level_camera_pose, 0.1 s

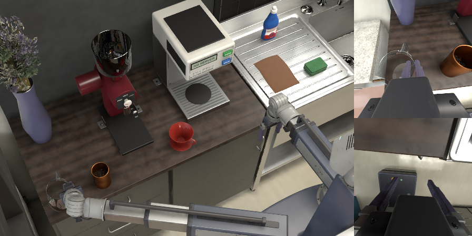R 409 1840 1168, 0 100 0, 88 0 47, 80. L -414 1764 882, -32 68 67, 91 0 43, 11. Camera 1856, 0 83 56, 100 -1 0
R602960542500600500588500547080 L397941471468568567591500543011

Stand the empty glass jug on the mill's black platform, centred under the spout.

L397941471468567567590500543000
